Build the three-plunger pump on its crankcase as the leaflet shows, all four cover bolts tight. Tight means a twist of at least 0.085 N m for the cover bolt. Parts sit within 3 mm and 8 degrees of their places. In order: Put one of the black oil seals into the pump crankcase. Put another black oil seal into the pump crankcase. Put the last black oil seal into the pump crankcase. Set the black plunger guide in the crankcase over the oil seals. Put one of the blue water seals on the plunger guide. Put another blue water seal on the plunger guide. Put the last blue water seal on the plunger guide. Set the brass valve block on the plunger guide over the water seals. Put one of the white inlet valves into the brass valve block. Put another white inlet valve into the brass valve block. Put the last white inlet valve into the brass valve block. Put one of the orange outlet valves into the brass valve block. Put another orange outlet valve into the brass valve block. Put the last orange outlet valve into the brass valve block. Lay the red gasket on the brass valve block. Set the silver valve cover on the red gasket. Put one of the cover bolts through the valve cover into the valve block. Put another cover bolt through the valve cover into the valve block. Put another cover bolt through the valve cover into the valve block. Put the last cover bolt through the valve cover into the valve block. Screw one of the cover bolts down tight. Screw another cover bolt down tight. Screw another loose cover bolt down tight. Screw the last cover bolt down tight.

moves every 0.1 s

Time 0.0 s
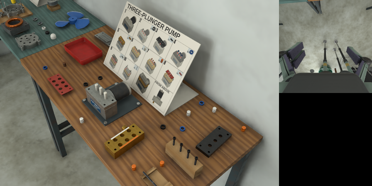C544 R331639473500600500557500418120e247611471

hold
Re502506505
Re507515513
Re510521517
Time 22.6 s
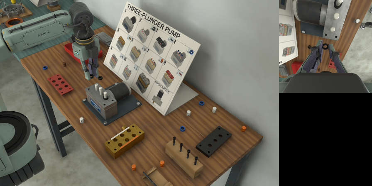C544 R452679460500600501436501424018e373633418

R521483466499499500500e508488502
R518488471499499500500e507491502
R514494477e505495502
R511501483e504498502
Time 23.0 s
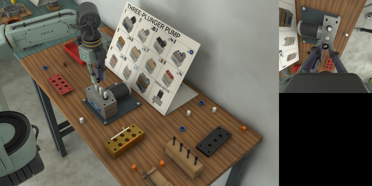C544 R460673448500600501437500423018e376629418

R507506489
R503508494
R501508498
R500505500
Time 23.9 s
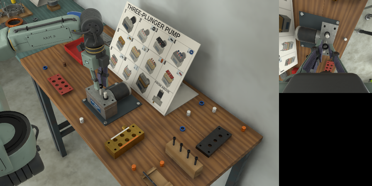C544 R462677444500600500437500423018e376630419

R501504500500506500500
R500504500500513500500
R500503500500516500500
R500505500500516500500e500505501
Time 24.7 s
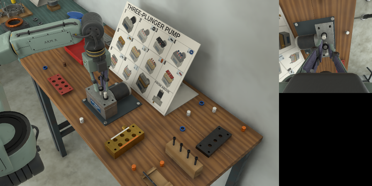C544 R462680444500600500414500449018e376634420

hold
hold
R500505500500494500500
R500510500500489500500
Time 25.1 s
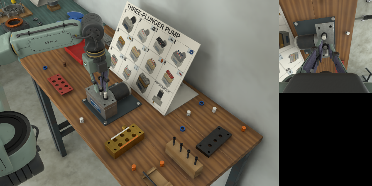C544 R462682444500600500417500445018e376635420

R500512500500489500500
R500509500500493499500
R500507500500496499500
R500505500
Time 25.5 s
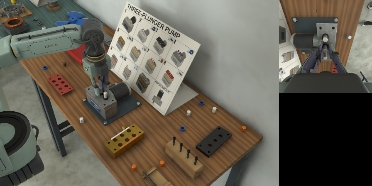C544 R462685444500600500422500437018e375637420

R500503500
hold
hold
R500501500500500500515
R500501500500500500511
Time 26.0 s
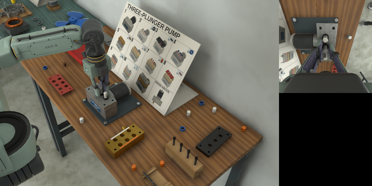C544 R462686444500600500422500437020e375637420

hold
hold
hold
hold
R500493500
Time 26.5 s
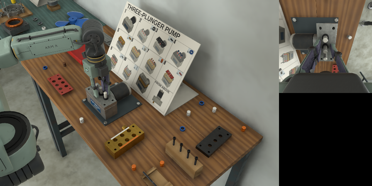C544 R462686444500600500422500437029e375637420

R500480500e503487499
R499474508500499500503e504484499
R497475522500498500500e506488501
R495487536500497500500e509495504
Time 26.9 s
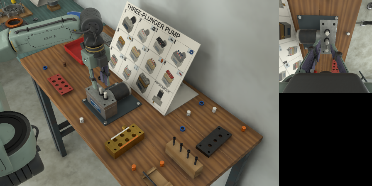C544 R461676449500600500423500436032e377632420

R494504544500496500500e509503506
R493516548500495500500e511508508
R491521551501494500500e512511509
R491522549501494500500e514512510
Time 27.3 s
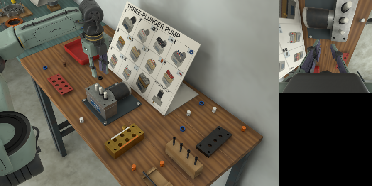C544 R458681469500600499428500431032e381635423

R492523545501495500500e515512510
R494523538501496500500e513511508
R496520528502497500500
R497518519
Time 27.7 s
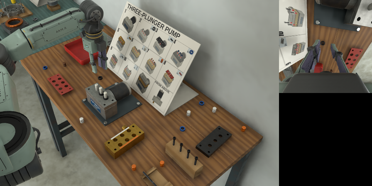C544 R455690485500600499433500426032e387639427

R499516511
R499512506
hold
R500501500
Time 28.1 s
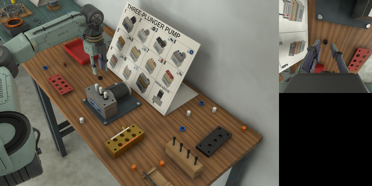C544 R454695488500600500433500426032e388642427

hold
hold
R500509501
R500517501
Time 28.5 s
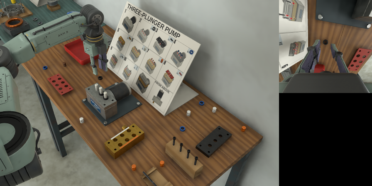C544 R455696488500600501433501426032e388643427

R500518501
R500514500
R500511500e501502501
R499508501
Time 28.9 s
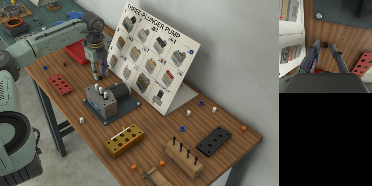C544 R455703488500600501433501426032e388646428

R499506500
R500504500
R500503500
hold
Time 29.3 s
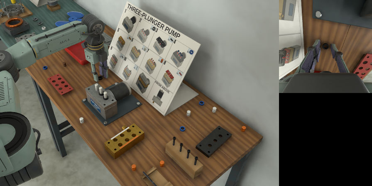C544 R454705489500600501433501426032e387647427

R500500500500500500479
hold
hold
hold
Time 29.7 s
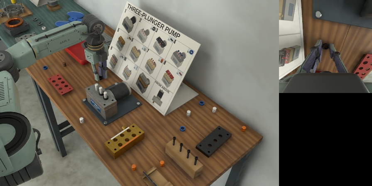C544 R454705489500600501433501426018e387647427

hold
hold
hold
R500500500500500500490
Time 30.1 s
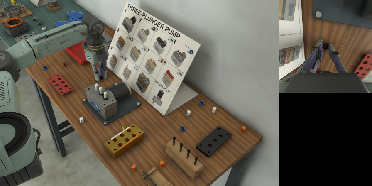C544 R454705489500600501433501426018e387647427

hold
hold
hold
hold
